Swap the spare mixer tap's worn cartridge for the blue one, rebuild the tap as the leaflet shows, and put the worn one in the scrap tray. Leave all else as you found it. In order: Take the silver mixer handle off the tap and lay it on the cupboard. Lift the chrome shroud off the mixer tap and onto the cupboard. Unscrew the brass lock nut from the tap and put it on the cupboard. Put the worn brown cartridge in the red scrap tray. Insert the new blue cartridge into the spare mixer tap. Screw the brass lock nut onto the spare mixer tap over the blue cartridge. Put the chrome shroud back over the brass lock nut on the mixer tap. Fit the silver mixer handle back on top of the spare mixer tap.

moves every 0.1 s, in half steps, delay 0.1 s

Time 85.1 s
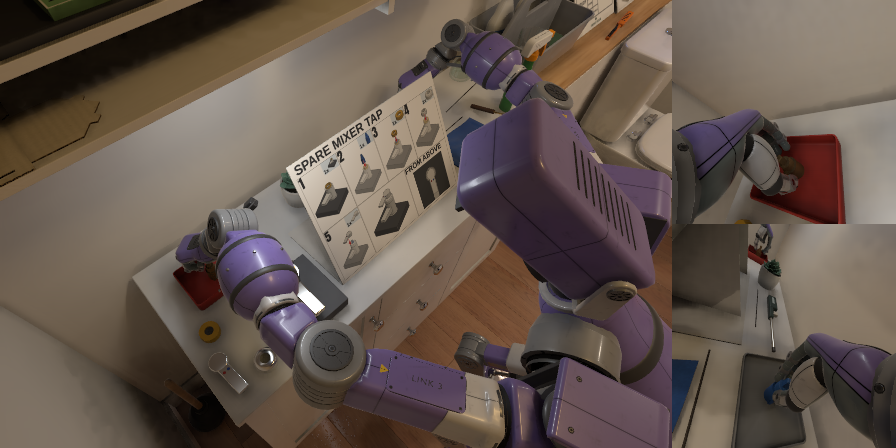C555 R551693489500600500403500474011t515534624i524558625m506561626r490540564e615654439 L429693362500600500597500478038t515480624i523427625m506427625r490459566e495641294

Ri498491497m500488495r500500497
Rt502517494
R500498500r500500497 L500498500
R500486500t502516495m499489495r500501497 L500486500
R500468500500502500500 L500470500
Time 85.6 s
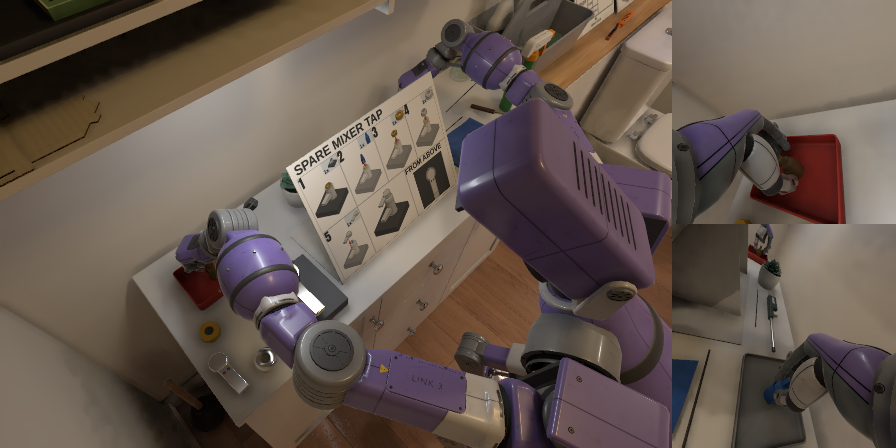C555 R551692489500600500403500474011t515534624i523558625m507562626r490540559e615654439 L429692363500600500597500477038t515480624i523427625m506427625r490459566e495641294

R501446498500506500500t502515495i499492497r500501498 L502450499
R508434492500508500500e520474498 L502440499
R526424476500512500500t502514496i499493498r500501498 L501432496
R547426460500518500500m499490496 L496434487500502500500
R566436446500520500500m499490495r500501499 L493448467500508500500
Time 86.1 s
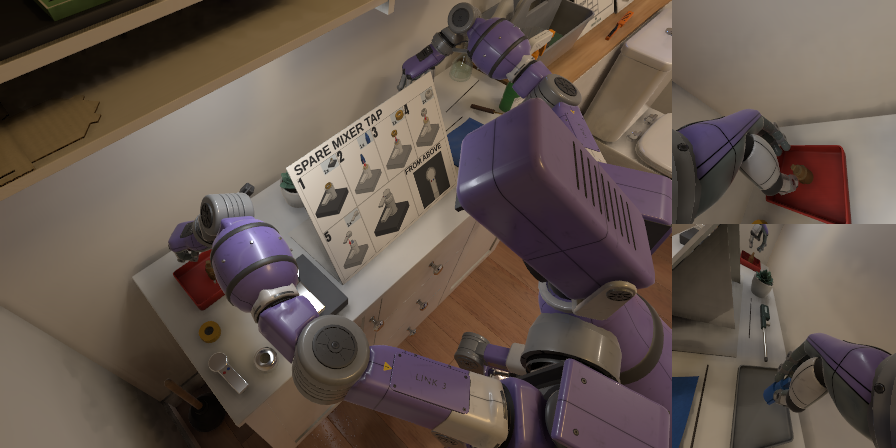C555 R555678486500600500402500481011t515534624i524557625m506561626r490542557e625648439 L429679362500600500597500477038t515480624i523427625m506427625r490459566e496635294

R573442436500520500500t503516495i498492497m500489495 L486460450500514500500e494480450
R576446429498522501500t503517494 L485476438499516498500e493488438
R571446426498522501500t503518494i498490496m500487494r500501500 L484486434500516500500e492492436
R563446422498522501500t502517494i498491497m499488494 L485498432500516500500
R551446415498522501500 L483496432500516500500
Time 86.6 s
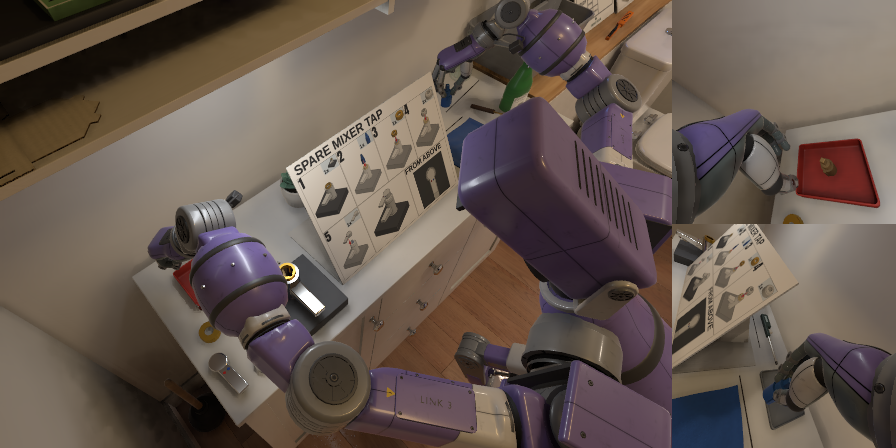C555 R573663469500600501400500500010t515534624i524557625m507561626r490543556e651646430 L426671348499600500594500466038t515480624i523427625m506427625r490459566e494632279

R530446406498520501500t502516495i498492497 L483496432501516498500
R509450400498520499500e528500482 L483496432499516498500
R480460400498518499500t503515495m500489495e500502500 L484498434500516500500
R458468402498520501500e481502514 L484498434500518500500
R439480409498520501500 L484498434500516500500
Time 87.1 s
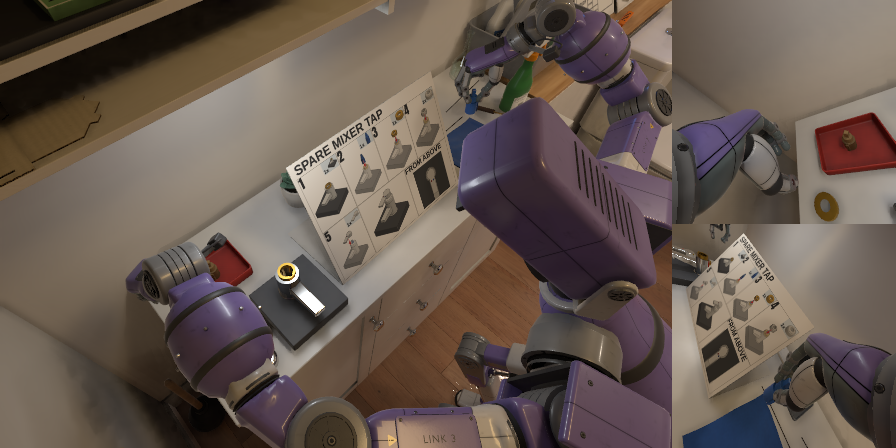C555 R576651445500600501402500518010t515534624i524557625m506561626r490543556e657645426 L422670331500600500588500453038t515480624i523427625m506427625r490459566e494634265

R428484412498520501500t502515495 L484496434500516500500
R420490416498520501500 L485498440500514500500
R418490421498518501500 L488498449500512500500
R416492424498518501500 L489498461500510500500
R414492422500518500500 L492500471
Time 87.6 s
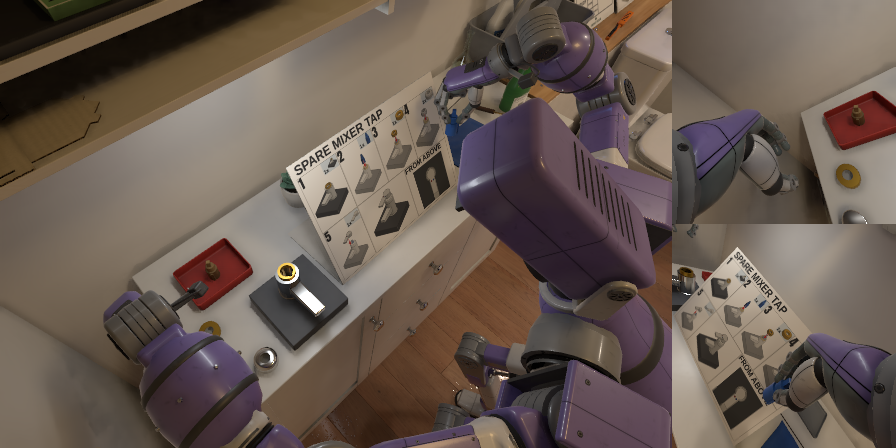C555 R557648423500600500406500535010t515534624i524557625m506561626r490543556e634644437 L418670316499600500581501442038t515480624i523427625m506427625r490459566e496636257

R413496421500520500500e358478519 L496500485499504498500e500502494
R413496419500520500500t502514496i499493498e364466503 Le499496498
R418498421500520500500e383448489 L500500500500500500500
R419500425500520500500e400434478
R417500426499520502500e406434468
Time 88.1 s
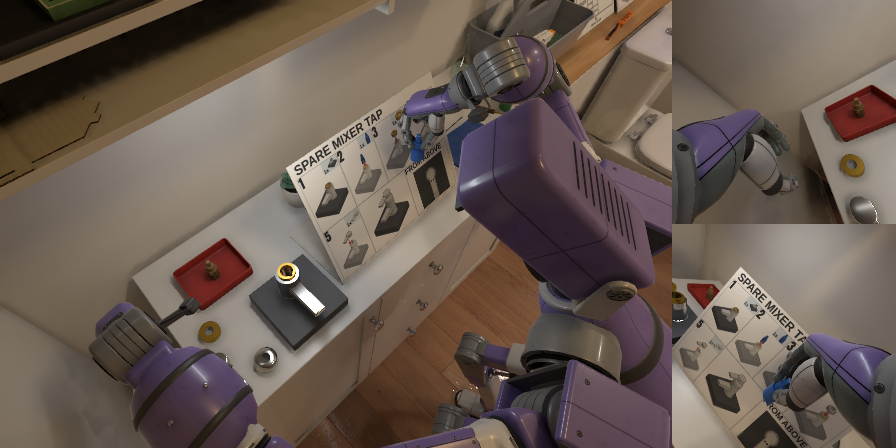C555 R536647403501600500414500551010t515533624i524556625m506561626r490543556e601633437 L418670313500600500580500440038t515480624i523427625m506427625r490459566e496636256

R414502422499520502500t502513496m499490495e403434457
R414504422500520500500t502512497i498494498e396444446
R414502424500522500500t502511497i498495498m500491496e393458439
R417504426501522502500e400466433
R415506426501522502500e412458423
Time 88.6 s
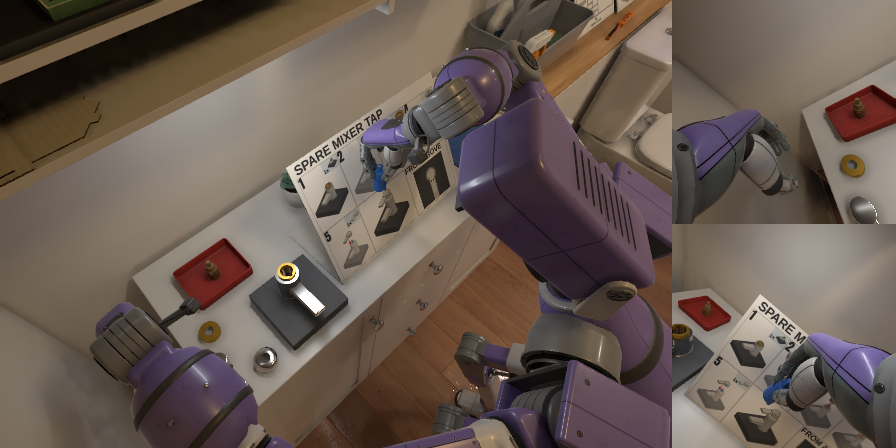C555 R514647383501600500425501566010t515533624i524556625m506561626r490543556e574620422 L418670313500600500580500440038t515480624i523427625m506427625r490459566e496636256

R415508428501520502500t502511497e420462416
R413510427499520502500m499492496e419480413
R414514431499516502500e423494411
R413516433500514500500
R414518439501512502500
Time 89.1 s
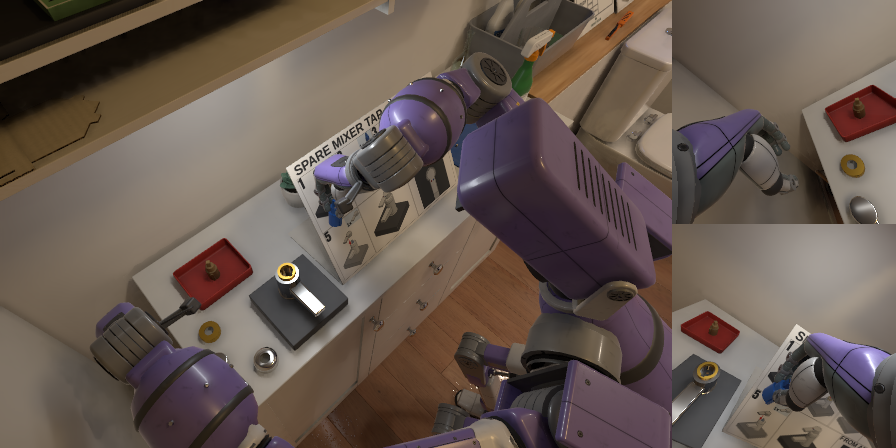C555 R493650364500600500438500578011t515533624i524557625m506561626r490543556e555615399 L418670313500600500580500440038t515480624i523427625m506427625r490459566e496636256

R422520445501510502500
R431526453499510502500
R444532464499508502500
R460538476
R475542484500502500500
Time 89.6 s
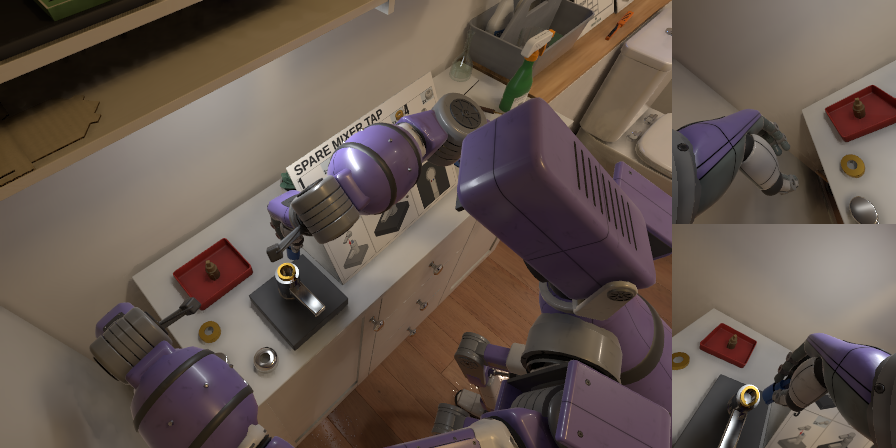C555 R475656351500600500445500584011t515533624i524557625m506561626r490543556e544620380 L418670313500600500580500440038t515480624i523427625m506427625r490459566e496636256

R485538492t501510497i499495498e490516488
R495530495t501508498i499496499m500493497e495510497
R500516500e499504502
R500506500
hold
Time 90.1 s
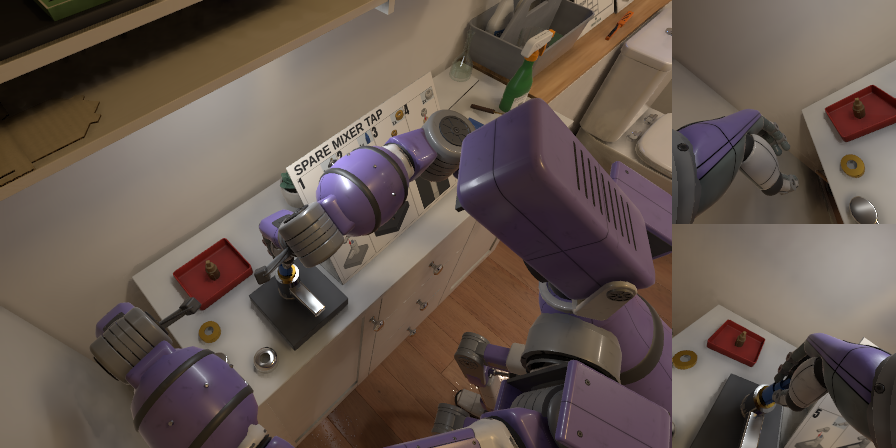C555 R473664350500600500446500584011t515533625i524557625m506560626r490543556e543623379 L418670313500600500580500440038t515480624i523427625m506427625r490459566e496636256

R500500500
hold
R500502500504490501500t501507498m500494498
R500502500510482499500
R500502500512476499500r500499501
R500502500510478499500m500495497
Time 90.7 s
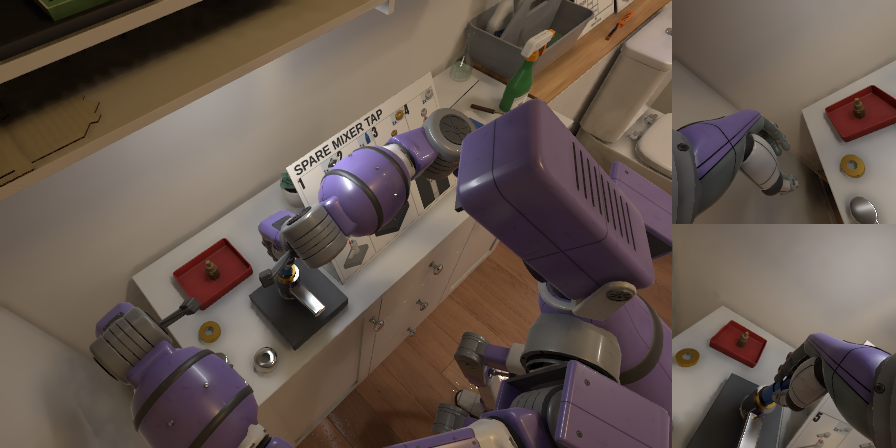C555 R473664350500600505439497579011t515532625i523557625m506560626r490543556e543623380 L418670313500600500580500440038t515480624i523427625m506427625r490459566e496636256

R500508500506486500500
R500512500i499497498
R500512500
R500512500t500509497i499496498
R500512500t500511497i499495499
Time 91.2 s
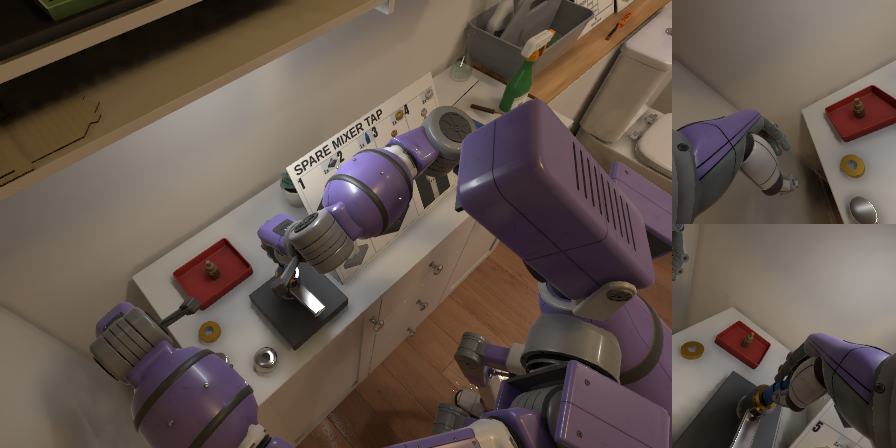C555 R473666350499600508432493573010t516532625i523557625m506558624r490542557e543623382 L418670313500600500580500440038t515480624i523427625m506427625r490459566e496636256

R500500500t501516495i499493498m500495499r500500499
Rt501519494i499492497m500494499
Ri499491497m500493498r500501499
hold
Rm500492497
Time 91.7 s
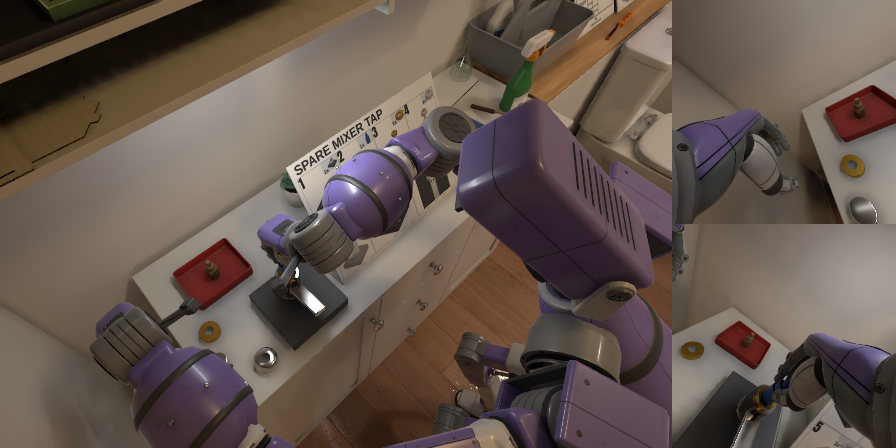C555 R473666350499600508432493573009t515533624i524556625m506559625r490543556e543623382 L418670313500600500580500440038t515480624i523427625m506427625r490459566e496636256

hold
Rt500516494m500493497
R499498498499504498500t500514496i498493497m500494498
R501496496499510498500t500513496i498494497m500495498
R501498496500508500500t500510497i498495498m500496499
R499504498t500507498i499496499m500497499
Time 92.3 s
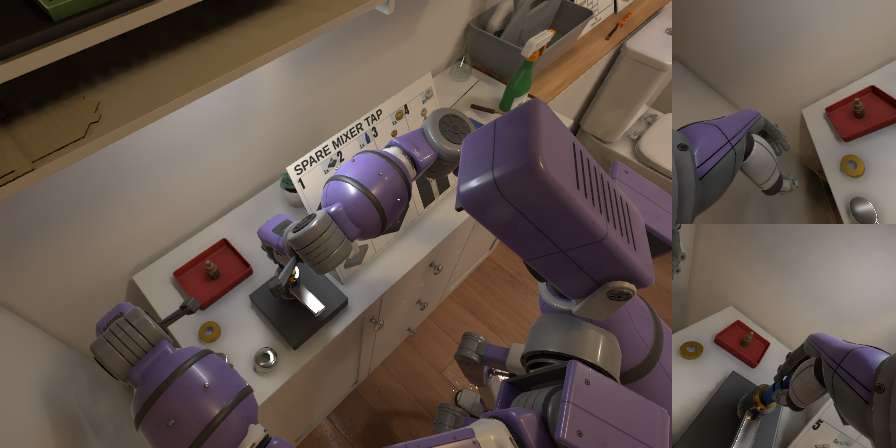C555 R473666349501600508435494576009t515533624i524556625m506559625r490543556e543623380 L418670313500600500580500440038t515480624i523427625m506427625r490459566e496636256

R499510502i499496499
R500512500
R500500500t500508498
Rt501509498i499495498
Rm500495498
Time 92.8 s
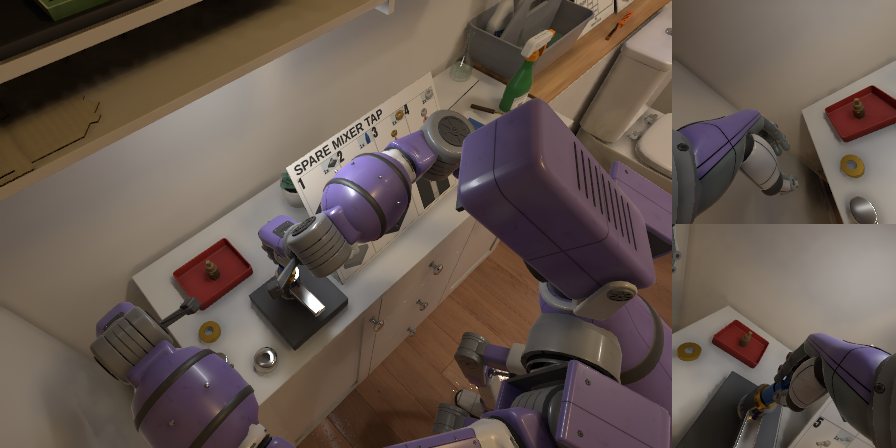C555 R473666350500600508436494576010t514533624i524556625m506560626r490543556e543624380 L418670313500600500580500440038t515480624i523427625m506427625r490459566e496636256

hold
hold
hold
R500500500500502500500t501507498i499497499m500497499
R500496500500508500500
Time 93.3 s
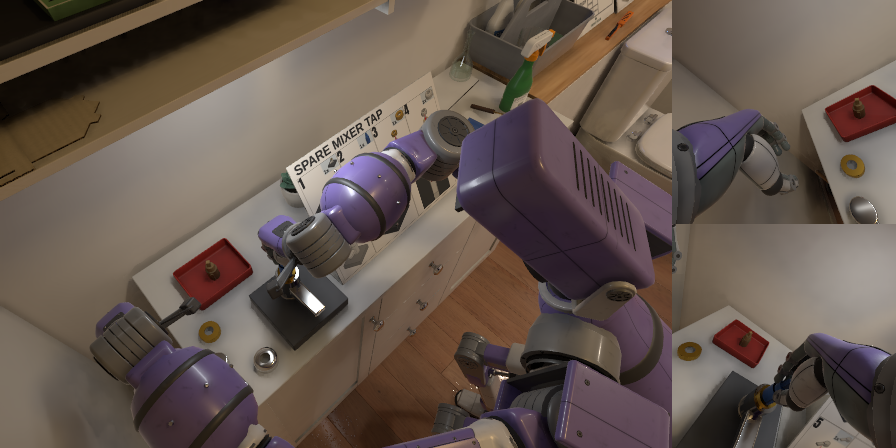C555 R473666350500600508436494577010t515533625i524556625m507560625r490543556e543624380 L418670313500600500580500440038t515480624i523427625m506427625r490459566e496636256

R500492500500514500500r500499501
R500496500500512500500
R500506500
R501512502
R500512500
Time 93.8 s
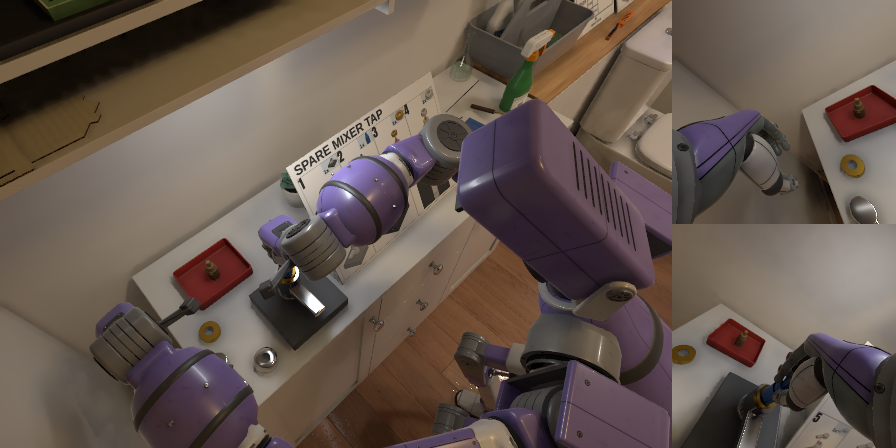C555 R473667350501600508441494581010t515533624i524556625m507560626r490542557e542624378 L418670313500600500580500440038t515480624i523427625m506427625r490459566e496636256

R500512500
R499512498
R500512500
R500512500
R500512500
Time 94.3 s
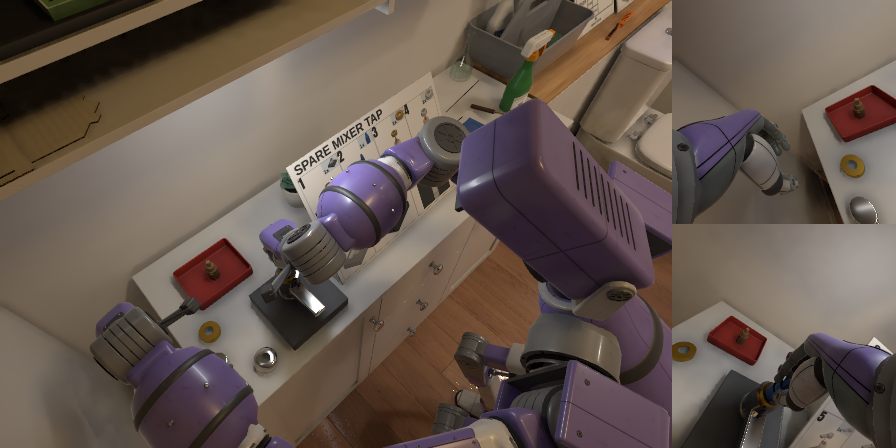C555 R473670350501600508441494581010t515533624i524556625m507560626r490542557e541626378 L418670313500600500580500440038t515480624i523427625m506427625r490459566e496636256

R500512500
R500512500
R500512500
R500512500
R500512500
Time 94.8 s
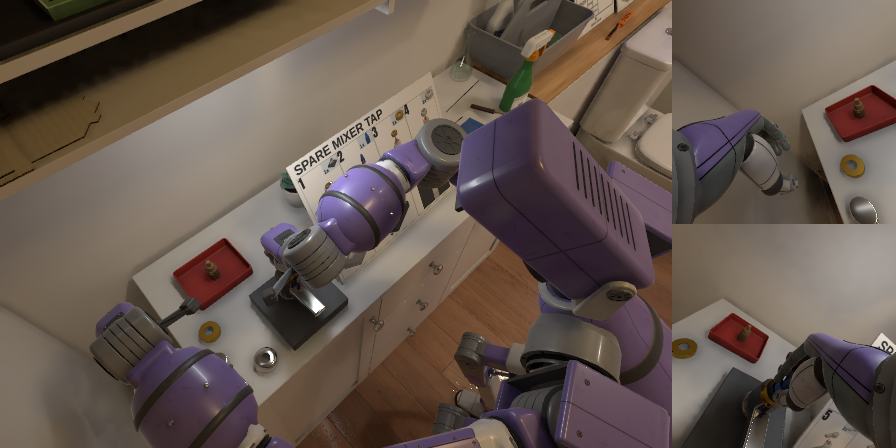C555 R473673350501600508441494581010t515533624i524556625m507560626r490542557e541628379 L418670313500600500580500440038t515480624i523427625m506427625r490459566e496636256

R500508500t502508498
R500500500
Ri499495499m500496499
Rt502509498
Ri499495498r500501499
